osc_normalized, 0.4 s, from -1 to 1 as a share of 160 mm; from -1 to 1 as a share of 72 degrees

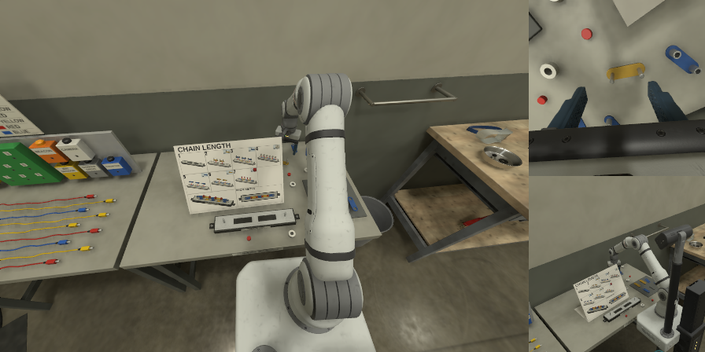R 676 -23 966, 1 -1 -100, 43 90 0, 76. Base. Camera 1 144 1580, 64 -5 -77, -8 -100 0

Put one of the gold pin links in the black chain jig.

[0.074, 0.069, -0.085, -0.002, 0.003, 0.077, -0.38, 0.000, 0.000, 0.000]
